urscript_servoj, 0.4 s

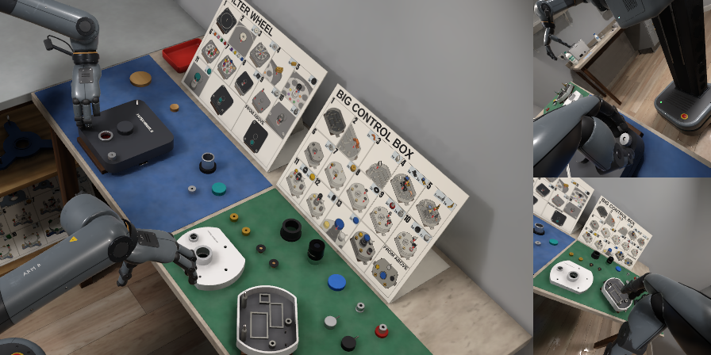R joints 77 120 -64 120 -79 60 -156, 465 -317 1095, 0 0 -100, 100 0 0, 96, tips 17 -13 122, 29 106 123, 6 107 125, -18 107 121. L joints -60 126 48 100 153 -68 -95, 443 331 929, 0 1 -100, 18 98 1, 28, tips 16 -25 123, 26 -70 124, 6 -69 125, -13 -40 66. Torso joints 602. Base. Camera 291 -1117 2180, 30 64 -71, 93 -35 8
servoj([1.3412, 2.0986, -1.1085, 2.1024, -1.3702, 1.0472, -2.7160]) # right
rq_move(0) # right
set_thumb([0.017, -0.013, 0.122]) # right
set_index([0.029, 0.106, 0.123]) # right
set_middle([0.006, 0.107, 0.125]) # right
set_ring([-0.018, 0.107, 0.121]) # right
servoj([-1.0512, 2.2060, 0.8446, 1.7479, 2.6703, -1.1796, -1.6632]) # left
rq_move(180) # left
set_thumb([0.016, -0.025, 0.123]) # left
set_index([0.026, -0.070, 0.124]) # left
set_middle([0.006, -0.069, 0.125]) # left
set_ring([-0.013, -0.040, 0.066]) # left
set_torso([0.602])
set_base([0.000, 0.000, 0.0000])

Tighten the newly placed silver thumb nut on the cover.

servoj([1.3448, 2.0962, -1.1040, 2.0969, -1.3671, 1.0556, -2.7183]) # right
servoj([-0.8393, 1.8127, 0.7157, 2.1322, 2.1497, -0.8180, -0.7156]) # left
rq_move(181) # left
set_index([0.025, -0.070, 0.124]) # left
set_middle([0.006, -0.069, 0.124]) # left
set_torso([0.599])
set_base([0.000, 0.000, -0.0002])
